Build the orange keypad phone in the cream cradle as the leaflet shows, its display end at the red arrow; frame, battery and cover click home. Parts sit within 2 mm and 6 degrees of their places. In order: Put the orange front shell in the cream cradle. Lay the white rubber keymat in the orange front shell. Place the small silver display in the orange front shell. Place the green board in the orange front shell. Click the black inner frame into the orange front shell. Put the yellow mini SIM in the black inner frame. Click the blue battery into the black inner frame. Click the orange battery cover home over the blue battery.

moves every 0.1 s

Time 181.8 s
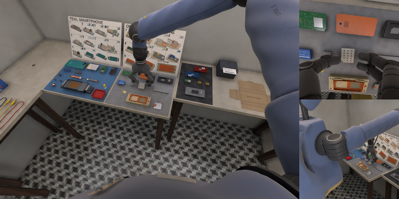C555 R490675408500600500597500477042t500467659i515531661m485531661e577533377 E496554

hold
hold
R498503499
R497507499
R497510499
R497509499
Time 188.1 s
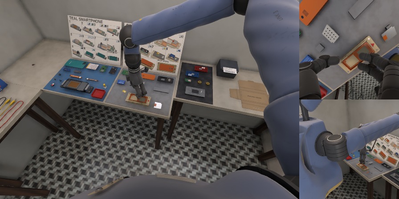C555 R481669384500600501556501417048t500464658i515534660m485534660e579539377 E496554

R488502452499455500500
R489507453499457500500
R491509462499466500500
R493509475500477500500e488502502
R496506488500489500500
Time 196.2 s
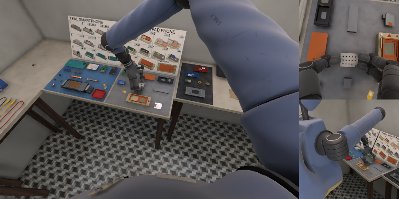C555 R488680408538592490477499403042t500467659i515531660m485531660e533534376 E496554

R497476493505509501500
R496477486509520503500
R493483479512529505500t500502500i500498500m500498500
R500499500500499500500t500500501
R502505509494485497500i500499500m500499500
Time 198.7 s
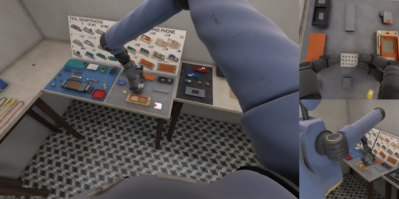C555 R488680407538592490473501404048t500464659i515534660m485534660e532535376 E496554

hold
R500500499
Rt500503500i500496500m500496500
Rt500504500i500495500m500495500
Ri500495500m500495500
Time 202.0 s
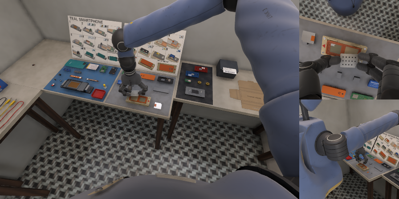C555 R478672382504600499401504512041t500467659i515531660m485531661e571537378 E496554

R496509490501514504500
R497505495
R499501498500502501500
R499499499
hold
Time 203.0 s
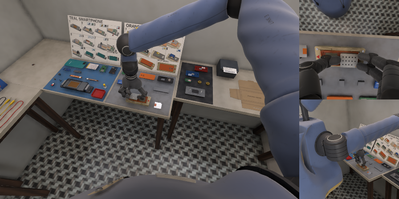C555 R477676380498600500404498527041t500467659i515531660m485531661e575543378 E496554

R499502499
R499501499501501500500
hold
R500499499500500500500
hold
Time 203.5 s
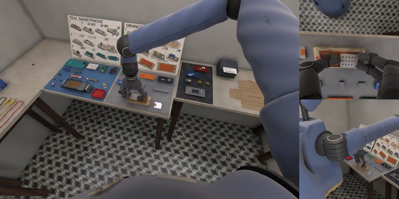C555 R477677380498600500404498527041t500467659i515531660m485531661e576543378 E496554

hold
hold
R498499498500499500500
hold
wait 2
Rt500503499i500498500m500498499
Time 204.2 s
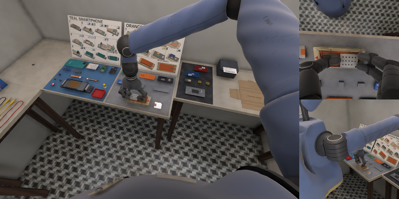C555 R477677380498600500404498526041t500467659i515531660m485531661e575543378 E496554

Rt500501500i500499500m500499500
Rt500498500i500502500m500502500
Rt500497500i500503500m500503500
Rt500497500
hold
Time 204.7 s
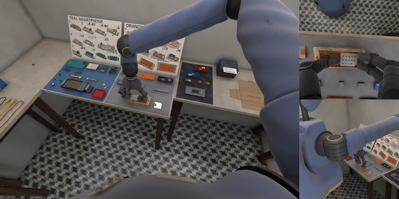C555 R477677380498600500404498526045t500465659i515533661m485533661e575543378 E496554

hold
Rt500500499
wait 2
R499497499
R500494499500499499500t500503500i500497499m500497499
R504488498501495499500t500504500i500496499m500496499
R509483495502488499500i500496500m500496500
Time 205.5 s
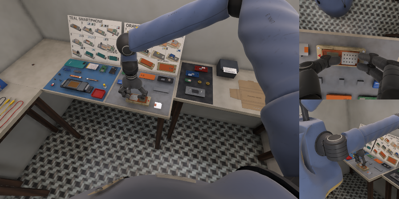C555 R479673379499600501402499521041t500467659i515531660m485531660e576541378 E496554

R520484491504475498500t500502500i500499500m500499500
R529487488505463497500t500505499i500498499m500497499e517476495
R534492487505456496500t500501500i500499500m500499500e519475494
R536496486505454494500t500503499i500497499m500497499e518479494
R537500485505453493500t500499501i500500501m500500501e518484494
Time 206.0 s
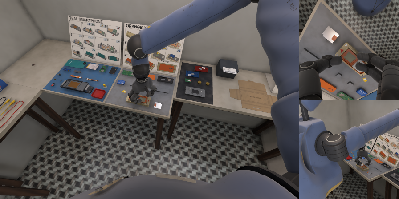C555 R495669373501599510413506452035t500471658i515528659m485528659e584530375 E496554

R537502486505454492500e517485494
R536506486504454491500e515489495
R535510486503456491500t500499500e513496495
R527514489503466492500
R517516493502477494500
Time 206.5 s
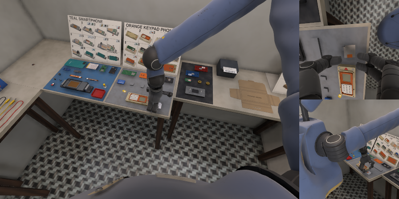C555 R512674367505598519469519407037t500470659i515529660m485529660e591525373 E496554

R508510496501489497500
R502503498
R500499498500500499500
R499499499
R499499499500500500500
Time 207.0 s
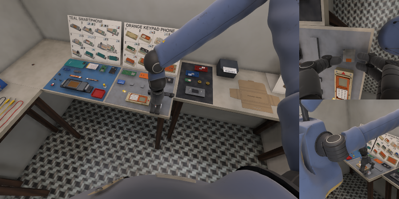C555 R513676367506598519475520405037t500470659i515529660m485529660e591526373 E496554

R499499499
hold
R499501500
R500503501e509513500
R500504501499499500500e512518500
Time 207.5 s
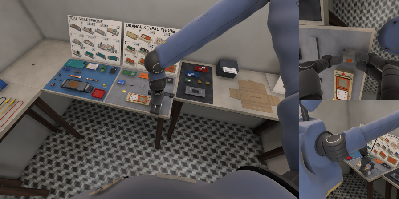C555 R514678367505598519476520405037t500469659i515529660m485529660e592528373 E496554

R500504501e515519499
R500504501500500500500e510515499
R500505499e504511500
R499501500e502505500
R499501500
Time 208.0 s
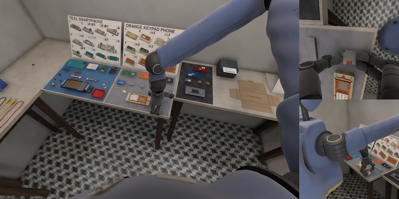C555 R514680368505598519476519405037t500469659i515529660m485529660e595534373 E496554

R499501499
R499500499
R499500499
R499501499
R499501499
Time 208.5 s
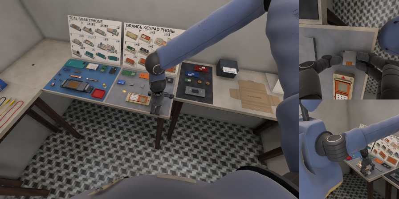C555 R514681368505598519476519405037t500469659i515529660m485529660e595535373 E496554

hold
R499499499
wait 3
Rm500500499
hold
R500499499t500505500i500495500m500495500
hold
Ri500495500
Rt500498500i500499500m500499500
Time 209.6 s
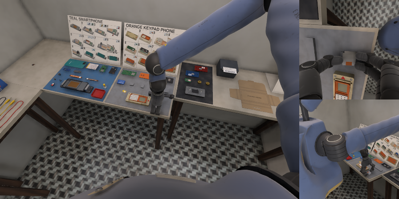C555 R514681368505598519476519405030t500473659i515525661m485525660e596535373 E496554

Rt500500499i500498499m500498499
Rt500502498
Rt500503499i500497499m500497499
hold
hold
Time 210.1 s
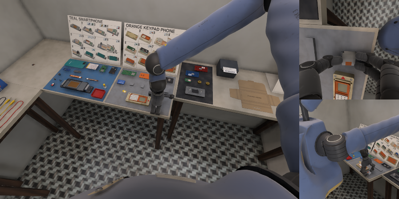C555 R514681368505598519476519405030t500472659i515525660m485525660e596535373 E496554

R499496499
R499492499
R499489499t500504498
R498486499
R495483501499500500500
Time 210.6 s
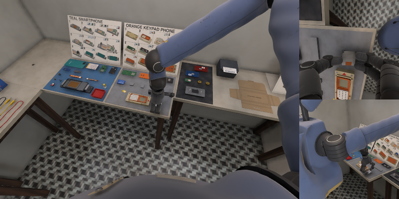C555 R514676368505598518476519405030t500472659i515525660m485525660e596533373 E496554

R488482504498500500500e498487500
R476484509495501501500e491490502
R463488514492501502500e484496504
R457496516490501503500e480505505
R457501516491501503500e478512507
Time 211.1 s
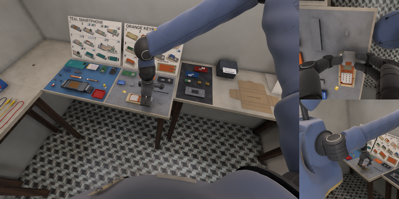C555 R498672374502600506474506404030t500472659i515525660m485525660e589530374 E496554

R465505512493501502500e482513506
R477506507495501502500
R489504502
hold
hold
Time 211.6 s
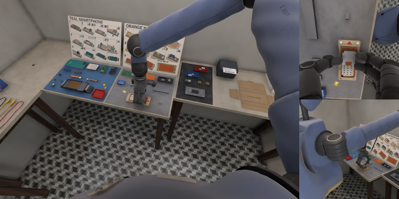C555 R490674377500600500473500404030t500472659i515525660m485525660e583534376 E496554

hold
R499502500
R500505500
R500505499
R500503499
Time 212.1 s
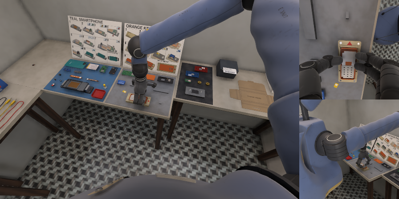C555 R490677377500600500473500404030t500472659i515525660m485525660e583535376 E496554

R499501499
R499501499
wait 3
Rt500502499i500498499m500498499
Rt500501500i500499500m500499500
Rt500498500i500502500m500502500
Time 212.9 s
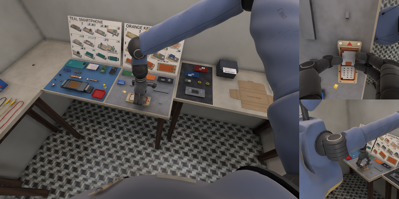C555 R490677377500600500473500404030t500472659i515525660m485525660e583536376 E496554

Rt500497500i500503500m500503500
Rt500498500
hold
Rt500501500
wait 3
R499497499
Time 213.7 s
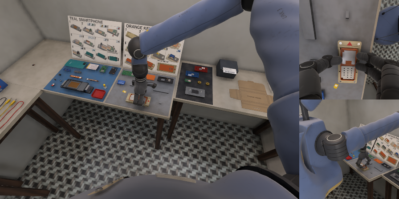C555 R490677377500600500473500404034t500471659i515528660m485528660e583536376 E496554

R494496499t500497500i500503500m500503500
R472496496
R452498492e456506507
R460502493e461505505
R482504497e484505502
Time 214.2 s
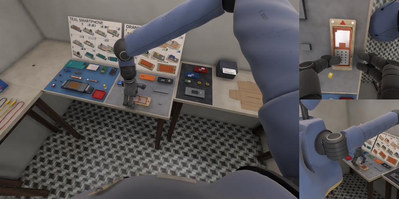C555 R476678376500600500473500404040t500468659i515530661m485530660e570537378 E496554

R499505498
R502502499
R500502497
R498500496
R497499495
